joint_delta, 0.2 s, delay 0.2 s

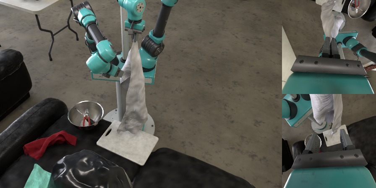R joints -29 41 72 22 99 -117, 535 48 1157, -61 35 -71, 50 87 0, 60. L joints -38 6 97 -16 89 -155, 429 136 1307, 0 0 -100, -26 -97 0, 2. Camera 1647 305 2057, -72 -8 -69, -12 99 1

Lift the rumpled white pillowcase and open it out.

R503492515505487506500 L499500500500501500498
